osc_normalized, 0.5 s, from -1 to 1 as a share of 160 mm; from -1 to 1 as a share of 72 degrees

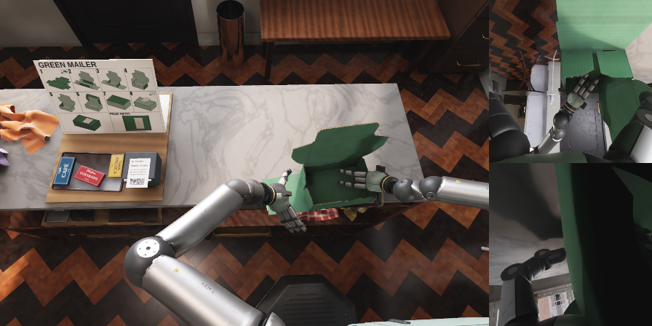R 603 -141 863, 56 24 -79, -18 97 17, 5, tips 0 -14 128, 23 81 143, 0 9 129, -23 78 145. L 481 142 956, 9 -68 -72, 100 5 7, 126, tips 0 102 125, 23 -101 129, 0 -101 129, -23 -102 129. Base. Camera 200 338 1940, 40 -2 -92, -4 -100 1

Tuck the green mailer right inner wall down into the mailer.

[0.002, -0.006, -0.002, 0.000, 0.000, 0.000, 1.00, 0.000, 0.000, 0.000, 0.000, 0.000, 0.000, 0.000, 0.000, 0.000, 0.000, 0.000, 0.000, -0.039, -0.151, 0.179, 0.108, -0.022, -0.037, -1.00, 0.000, 0.000, 0.000, 0.000, 0.000, 0.000, 0.000, 0.000, 0.000, 0.000, 0.000, 0.000, 0.000, 0.000, 0.000]
